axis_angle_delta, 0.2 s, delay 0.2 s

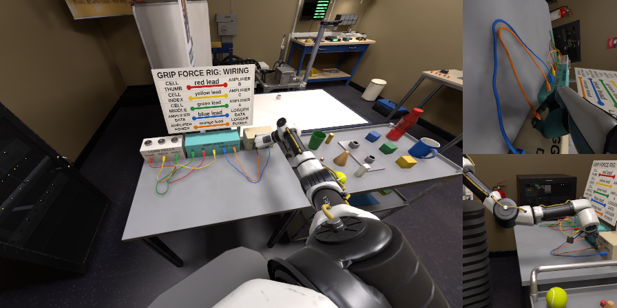R 554 -496 49, 59 -13 -80, 23 97 1, 1, tips 18 38 124, 16 63 126, 7 45 62, -10 43 56, -22 42 51. Base. Camera 69 -47 650, 60 -35 -71, -50 -87 0

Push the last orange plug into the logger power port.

position: -0.1 0.0 0.0; gripper: 1.2; thumb: -0.3 -1.0 0.0; index: -0.1 0.3 -0.1; middle: 0.0 -0.1 1.0; ring: 0.0 -0.2 0.7; little: 0.0 -0.1 0.4
base: 0.0 0.0 0.0
